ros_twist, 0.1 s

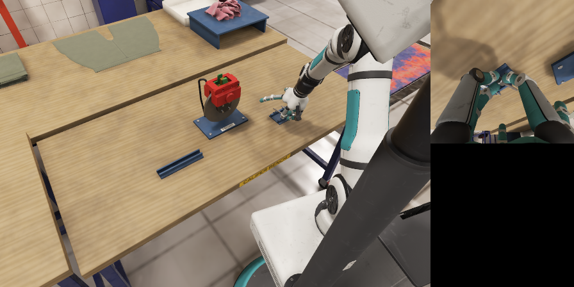R 618 -156 62, 30 8 -95, 93 22 31, 155, tips 0 -23 148, 14 -5 148, 69 94 130, -69 95 130, -12 -4 146. Base. Camera -167 412 892, 64 -20 -74, -32 -95 -2

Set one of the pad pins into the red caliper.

twist: {linear: {x: 0.008, y: 0.003, z: -0.020}, angular: {x: 0.00, y: 0.00, z: 0.00}}
gripper: {position: 0.153}
thumb: {thumb_x: 0.000, thumb_y: 0.040, thumb_z: -0.010}
index: {index_x: 0.015, index_y: -0.005, index_z: 0.001}
middle: {middle_x: 0.000, middle_y: 0.000, middle_z: 0.000}
ring: {ring_x: 0.000, ring_y: 0.000, ring_z: 0.000}
little: {little_x: -0.049, little_y: -0.004, little_z: 0.034}
cmd_vel: {linear: {x: 0.000, y: 0.000}, angular: {z: 0.00}}
